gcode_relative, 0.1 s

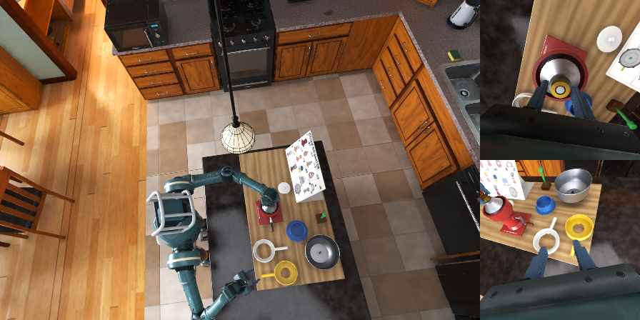R 422 -344 1219, 64 30 -70, 42 -91 -1, 49. L 585 57 1160, 0 0 -100, 99 13 0, 45. Base. Camera 446 -385 2900, 0 41 -91, 99 -15 -7

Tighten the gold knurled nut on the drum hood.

T2 G91 G1 X0.0 Y0.0 Z0.0 A0.0 B0.0 C5.5 S44.9
